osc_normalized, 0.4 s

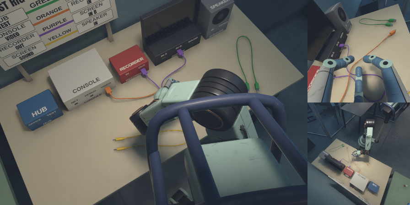R 358 -88 127, 23 -82 -53, -67 27 -70, 26, tips 0 -21 146, 18 10 147, -18 11 147. Base. Camera 11 304 1113, 34 -26 -90, -65 -76 -2

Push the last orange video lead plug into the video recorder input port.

[-0.147, -0.261, -0.047, 0.094, -0.277, -0.626, 0.63, 0.000, 0.000, 0.000, 0.000, 0.000, 0.000, 0.000, 0.000, 0.000, 0.000, 0.000, 0.000]
